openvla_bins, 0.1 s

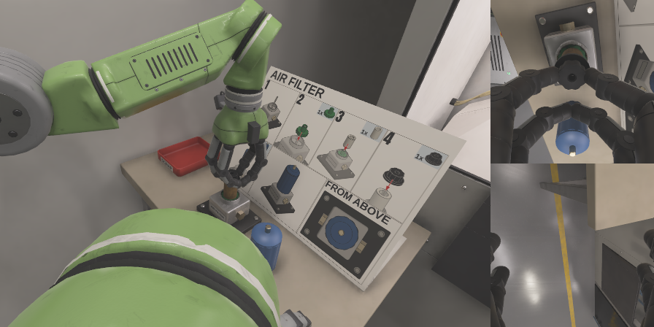R 19 227 272, 19 66 73, 76 -57 31, 126, tips 18 -74 147, 18 74 147, -18 74 147, -18 -74 147. L -17 26 538, -9 81 58, 87 -22 44, 19, tips 18 17 147, 18 -18 147, -18 -6 142, -18 5 142. Base. Camera 1338, 8 -81 -58

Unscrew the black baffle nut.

128 128 128 128 128 128 255 128 128 128 128 128 128 128 128 128 128 128 128 130 127 130 133 94 104 8 127 129 129 128 127 129 128 127 129 128 129 129 128 128 128
